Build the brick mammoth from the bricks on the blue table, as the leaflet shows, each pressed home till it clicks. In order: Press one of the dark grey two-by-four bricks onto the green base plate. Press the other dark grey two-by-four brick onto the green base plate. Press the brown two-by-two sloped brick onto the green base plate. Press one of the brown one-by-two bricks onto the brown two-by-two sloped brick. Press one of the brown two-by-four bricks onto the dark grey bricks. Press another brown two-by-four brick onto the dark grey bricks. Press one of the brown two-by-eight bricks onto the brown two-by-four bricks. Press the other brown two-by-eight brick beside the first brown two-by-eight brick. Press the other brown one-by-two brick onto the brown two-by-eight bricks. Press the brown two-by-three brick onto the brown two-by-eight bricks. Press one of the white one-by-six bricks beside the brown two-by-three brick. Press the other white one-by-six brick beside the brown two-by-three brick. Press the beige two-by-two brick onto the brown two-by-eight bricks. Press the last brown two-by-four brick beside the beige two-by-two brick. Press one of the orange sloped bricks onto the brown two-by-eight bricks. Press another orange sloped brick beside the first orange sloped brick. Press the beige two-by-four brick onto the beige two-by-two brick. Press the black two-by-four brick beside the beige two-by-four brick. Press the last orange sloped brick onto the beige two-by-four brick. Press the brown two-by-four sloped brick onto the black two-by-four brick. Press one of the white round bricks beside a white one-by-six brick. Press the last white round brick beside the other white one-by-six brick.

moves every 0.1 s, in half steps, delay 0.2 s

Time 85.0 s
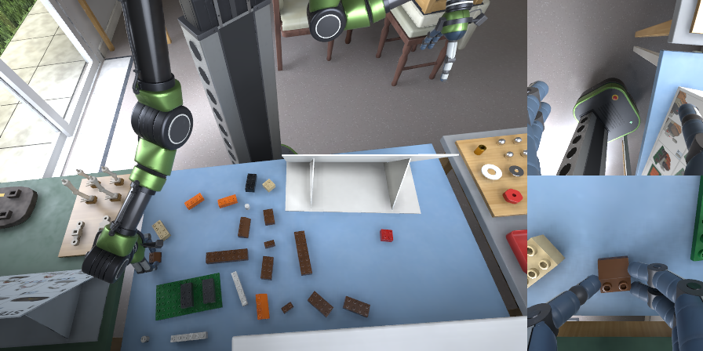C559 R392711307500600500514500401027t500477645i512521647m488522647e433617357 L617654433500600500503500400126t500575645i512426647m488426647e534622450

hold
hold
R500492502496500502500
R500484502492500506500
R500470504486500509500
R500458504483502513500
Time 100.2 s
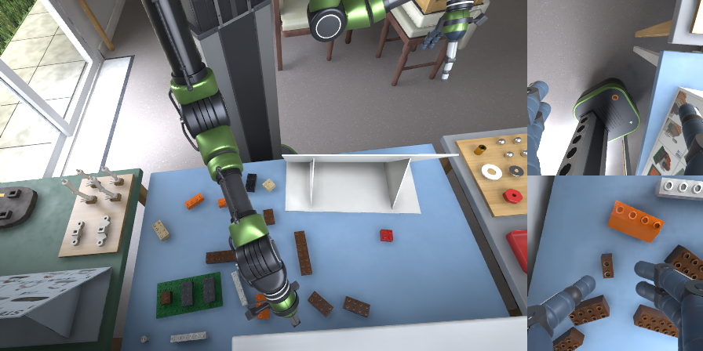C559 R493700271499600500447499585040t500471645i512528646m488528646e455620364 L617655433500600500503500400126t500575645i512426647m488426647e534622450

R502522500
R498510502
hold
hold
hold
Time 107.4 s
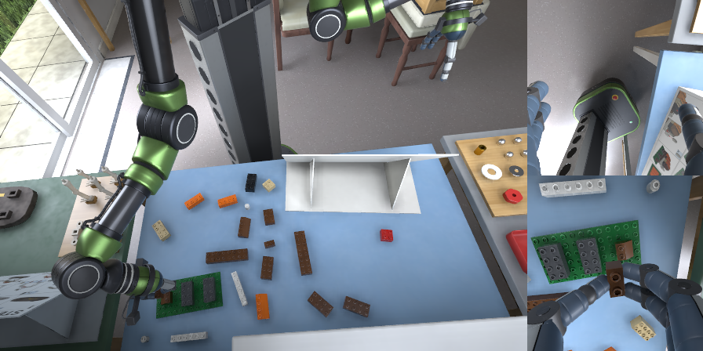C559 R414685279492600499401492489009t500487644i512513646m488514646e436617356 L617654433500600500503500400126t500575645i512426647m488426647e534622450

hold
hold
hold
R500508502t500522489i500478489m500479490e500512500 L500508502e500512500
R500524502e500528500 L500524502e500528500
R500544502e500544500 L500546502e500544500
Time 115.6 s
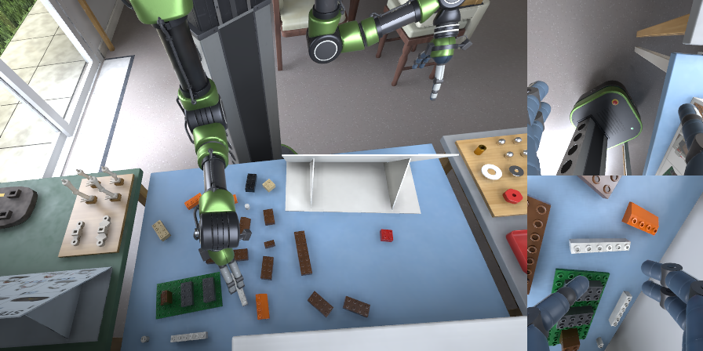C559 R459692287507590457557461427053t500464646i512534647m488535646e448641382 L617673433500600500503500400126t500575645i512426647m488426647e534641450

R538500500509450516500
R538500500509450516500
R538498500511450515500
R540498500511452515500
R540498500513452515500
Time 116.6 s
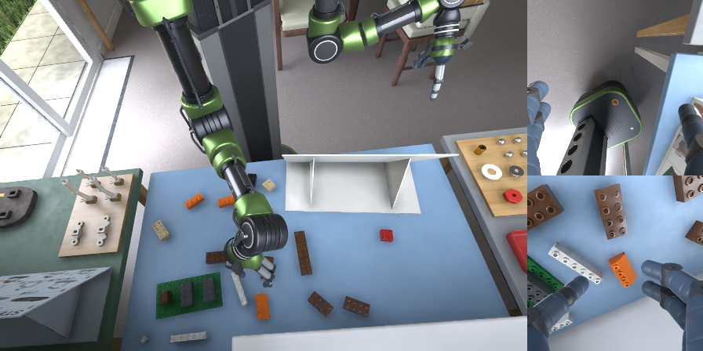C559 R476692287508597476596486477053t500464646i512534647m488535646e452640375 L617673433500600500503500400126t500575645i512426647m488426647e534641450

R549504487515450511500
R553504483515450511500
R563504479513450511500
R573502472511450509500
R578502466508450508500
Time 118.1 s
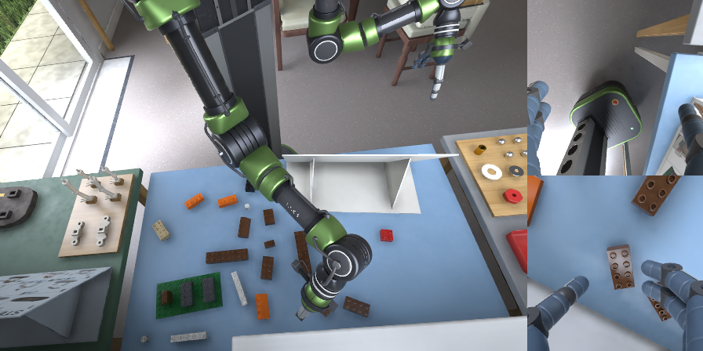C559 R514698273500600499574500568053t500464646i512534647m488535646e474631352 L617673433500600500503500400126t500575645i512426647m488426647e534641450

hold
R498504500
hold
hold
hold
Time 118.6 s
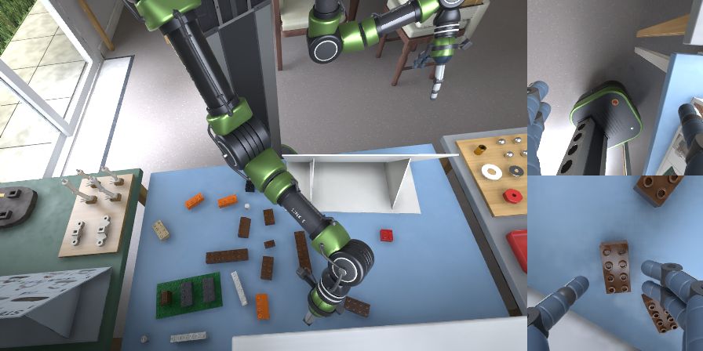C559 R517705271500600500568500573053t500464646i512534647m488535646e476630349 L617673433500600500503500400126t500575645i512426647m488426647e534641450

hold
hold
R498498500
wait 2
R498502500
R496506502
R496508504
R498510506
R500512506
R500512504
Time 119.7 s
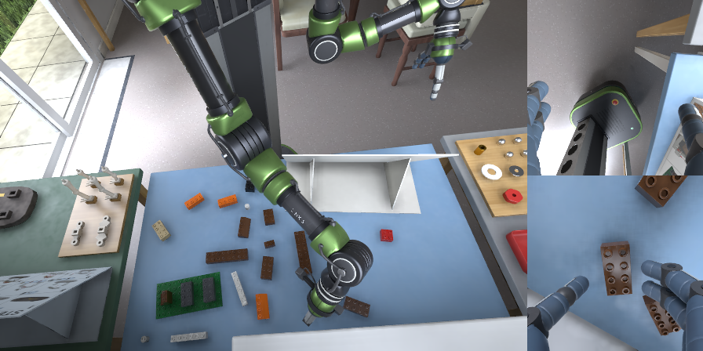C559 R517706271500600500568500573053t500464646i512534647m488535646e476630349 L617673433500600500503500400126t500575645i512426647m488426647e534641450

R500512500498500498500
R500514500
R498514502
R498514500
R498512500
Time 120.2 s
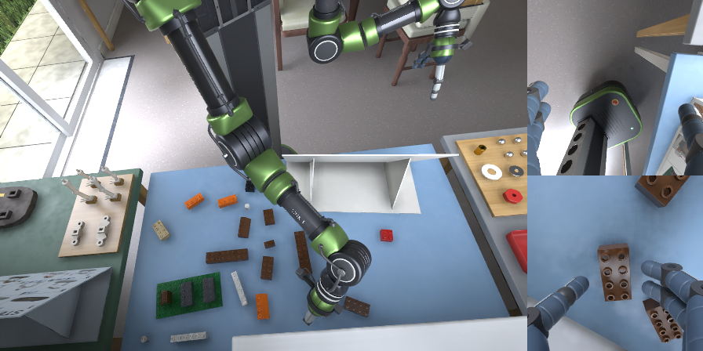C559 R517709272500600500568500573053t500464646i512534647m488535646e476630349 L617673433500600500503500400126t500575645i512426647m488426647e534641450

R498512500
R498512502
hold
hold
hold
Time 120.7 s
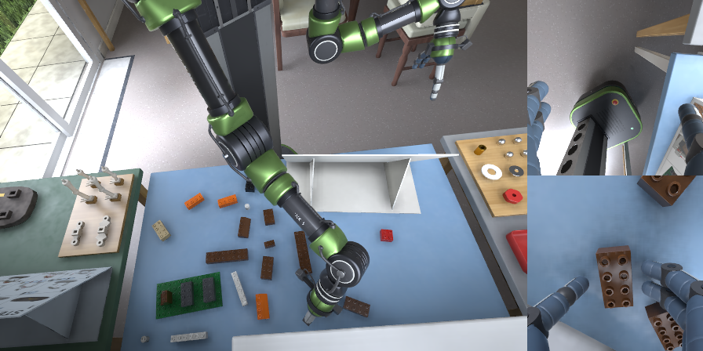C559 R517711272500600499568500573053t500464646i512534647m488535646e477629349 L617673433500600500503500400126t500575645i512426647m488426647e534641450

hold
Rt500505500i500495500m500495500
hold
Rt500505500i500495500
Rt500505500i500494500m500495500
Rt500505500i500494500m500495500
Rt500505500i500494500m500495500
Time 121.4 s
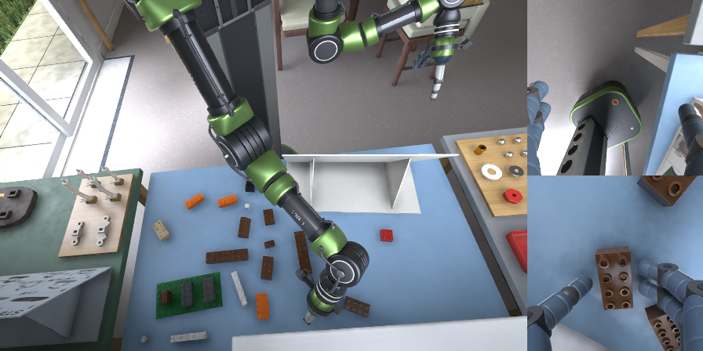C559 R517712272500600499568500573045t500469646i512530647m488531646e477629349 L617673433500600500503500400126t500575645i512426647m488426647e534641450

Rt500505500i500494500m500495500
Rt500505500i500494500m500495500
Rt500505500i500494500m500495500
Rt500501500i500499500m500495500
Rt500504499i500496499m500498500
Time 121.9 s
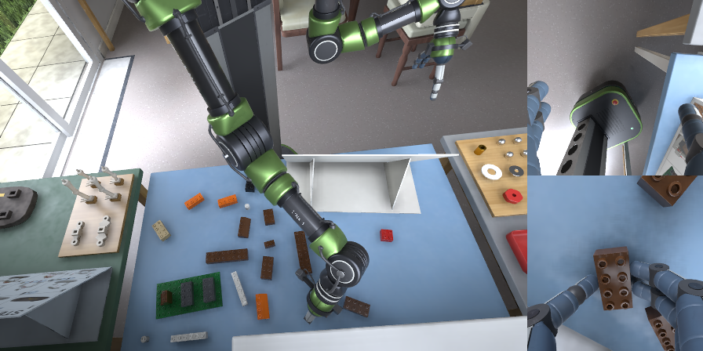C559 R517712272500600499568500573031t500476646i512522647m488524646e477629349 L617673433500600500503500400126t500575645i512426647m488426647e534641450

Rt500515495i500488496m500490497
Rt500525489i500480492m500483493
Rt500529486i500477490m500479491
Rt500527487
Ri500476490m500478491
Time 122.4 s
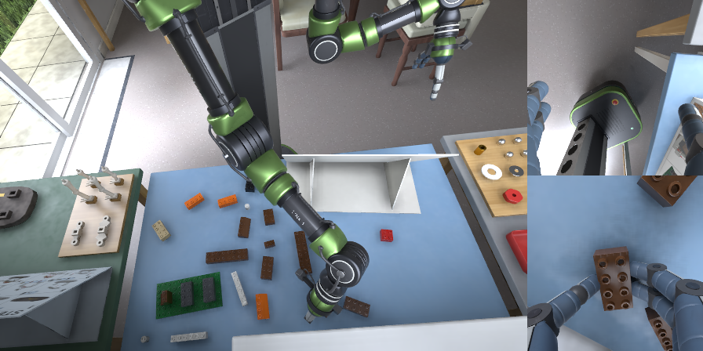C559 R517712272500600499568500573026t500478645i512521647m488522647e477629349 L617673433500600500503500400126t500575645i512426647m488426647e534641450

hold
R498496500
R496488498
R494478498
R492466500
R486454503500504500500
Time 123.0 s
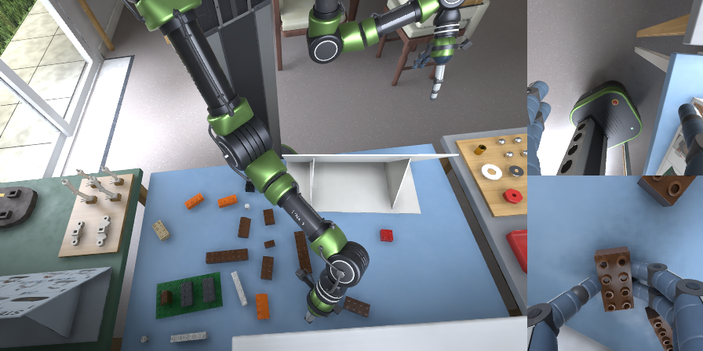C559 R517712272500600499568500573025t500479644i512521647m488522646e477629349 L617673433500600500503500400126t500575645i512426647m488426647e534641450

R472442507502508500500
R455438512502514500500
R431442522502522500500
R411450529502530500500
R396458534502536500500
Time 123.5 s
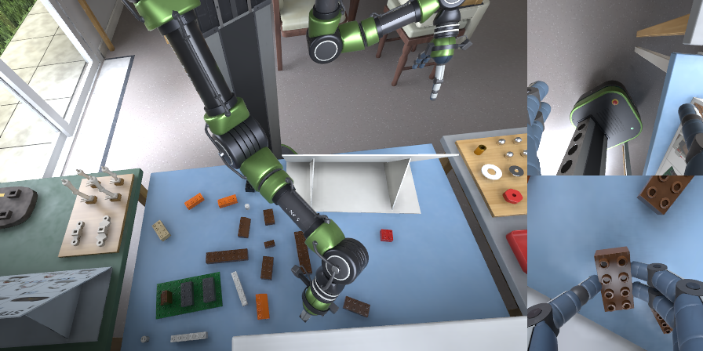C559 R513703272501600500571500571025t500479644i512521647m488522646e473632352 L617673433500600500503500400126t500575645i512426647m488426647e534641450

R388464536502536498500
R382470534502536498500
R379474528502536500500
R377480522502534500500
R375486517502532500500
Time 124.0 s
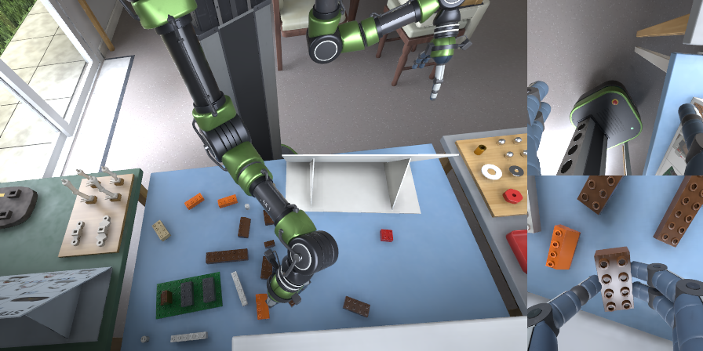C559 R494695278502600500584498554025t500479644i512521647m488522646e462637361 L617673433500600500503500400126t500575645i512426647m488426647e534641450

R372494513502528500500
R372500511500528500500
R372504511500526500500
R372506513500526500500
R374508511500526500500
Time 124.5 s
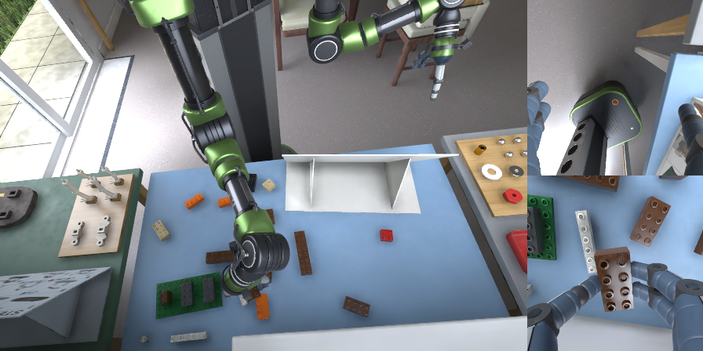C559 R470692281503600501594497534025t500479644i512521647m488522646e454639367 L617673433500600500503500400126t500575645i512426647m488426647e534641450

R382514508500526500500
R398526505500522500500
R420536504500518500500
R446542505500512502500
R468540504500508502500t500525489i500475490m500477491
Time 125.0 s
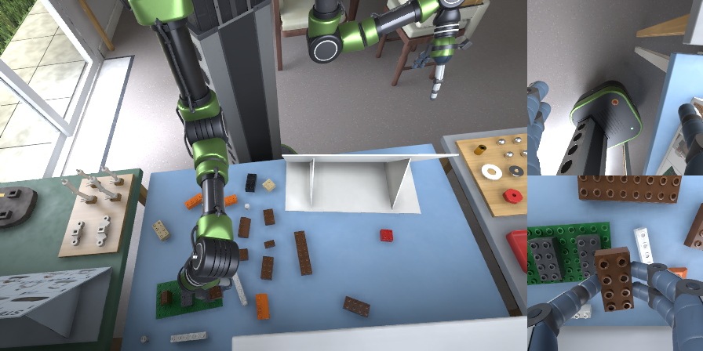C559 R446695282504600501598496518025t500479644i512521647m488522646e449640371 L617673433500600500503500400126t500575645i512426647m488426647e534641450

R484534501
R492526500
hold
hold
hold
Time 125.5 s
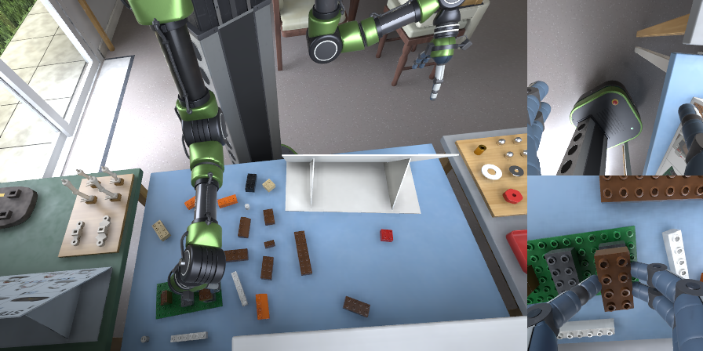C559 R439702283504600501599496512025t500479644i512521647m488522646e449640370 L617673433500600500503500400126t500575645i512426647m488426647e534641450

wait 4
R500500502
hold
hold
R502500502500498498500
R502504500
R502506500
R502508502500498498500
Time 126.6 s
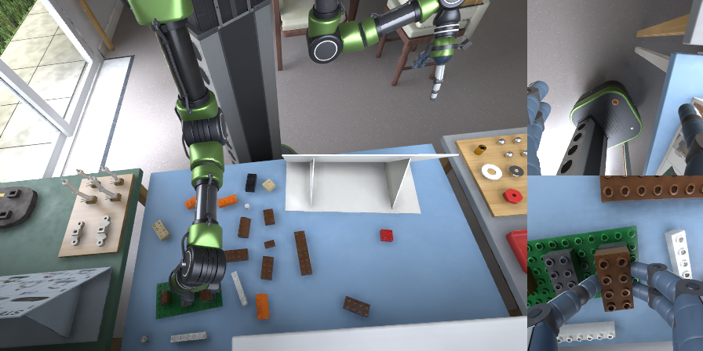C559 R439703283503600501599497512025t500479644i512521647m488522646e449640370 L617673433500600500503500400126t500575645i512426647m488426647e534641450

R500506502
R500506502
R500506500
hold
R500504500
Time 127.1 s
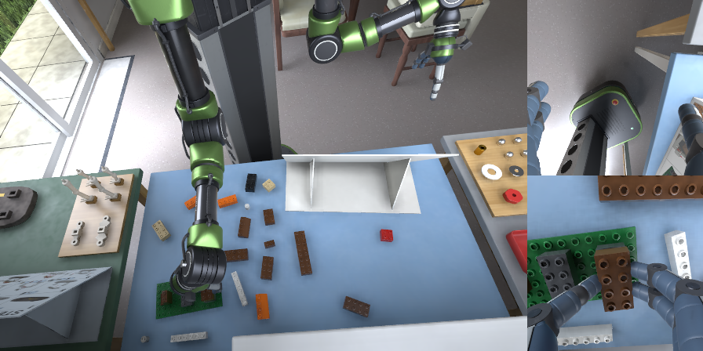C559 R439705283505600501599495513025t500479644i512521647m488522646e449640370 L617673433500600500503500400126t500575645i512426647m488426647e534641450

hold
hold
R498504500
R496504500
hold
R494502498498500498500
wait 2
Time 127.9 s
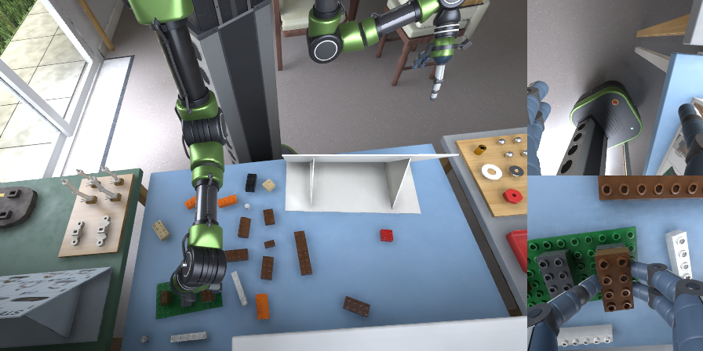C559 R439705283505600501599495513025t500479644i512521647m488522646e449640370 L617673433500600500503500400126t500575645i512426647m488426647e534641450

R494502500
hold
hold
R498502502
Rt500524490i500474489m500476490
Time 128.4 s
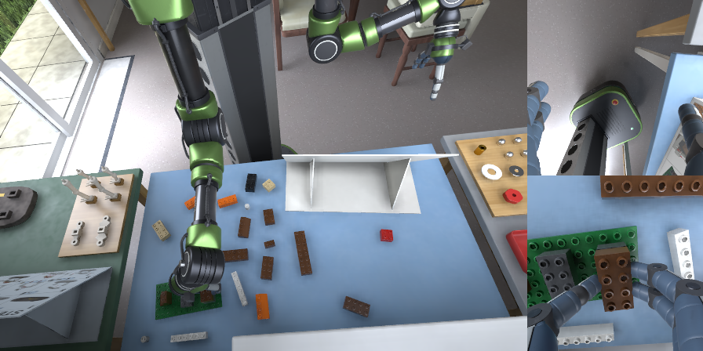C559 R439705282505600500599495513025t500479644i512521647m488522646e448640370 L617673433500600500503500400126t500575645i512426647m488426647e534641450

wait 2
R498506502
R498510500
R498514500
R498518500
R498522500
R498526500
R498530502t500527487i500477491m500479492
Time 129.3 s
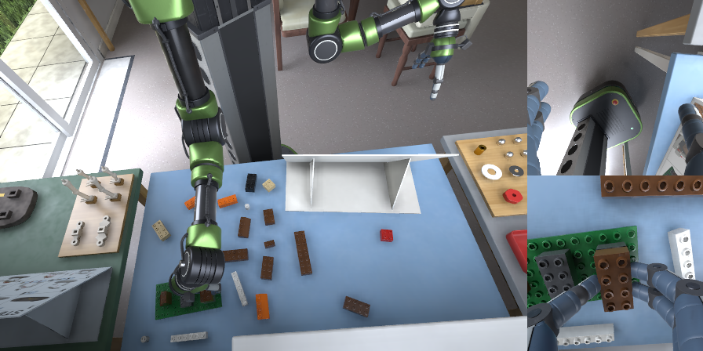C559 R439705282505600499599495513025t500479644i512521646m488521646e448640370 L617673434500600500503500400126t500575645i512426647m488426647e534641450

R498532502
hold
hold
hold
hold
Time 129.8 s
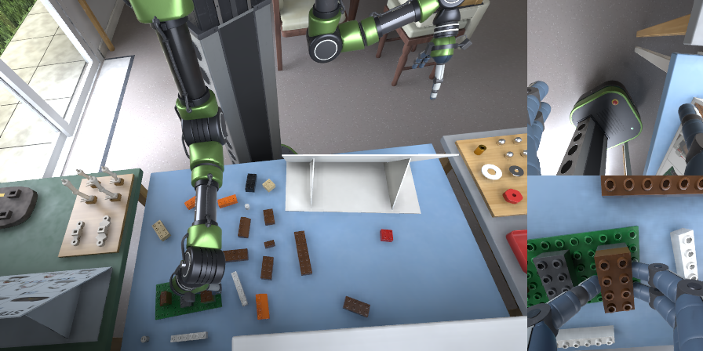C559 R439707282505600499599495513025t500480643i512521646m488522645e448640370 L617673434500600500503500400126t500575645i512426647m488426647e534641450

R498520502
R498514502
R498508504
R498502504
hold
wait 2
